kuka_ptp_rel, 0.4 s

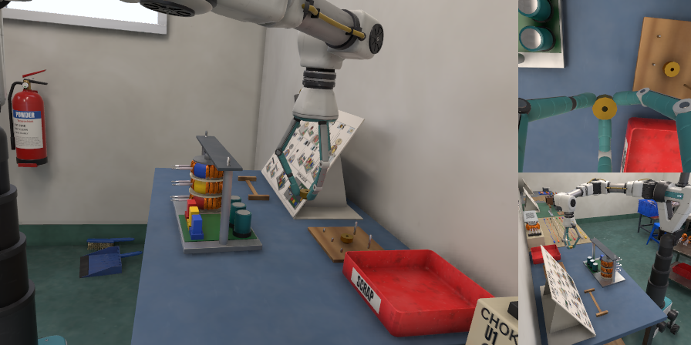R joints 89 62 -96 81 -90 83 -119, 562 -390 136, 1 -1 -100, 74 -67 1, 22, tips 0 -17 198, 16 8 199, -15 9 199. Torso joints 413. Base. Camera 97 -971 373, 50 82 -27, 86 -50 9

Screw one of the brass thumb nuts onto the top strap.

PTP_REL {A1 4.16, A2 5.74, A3 3.14, A4 14.83, A5 1.41, A6 6.78, A7 -19.19}
GRIP(7.0)
SET_middle({middle_x 1.0, middle_y -0.7, middle_z -1.0})
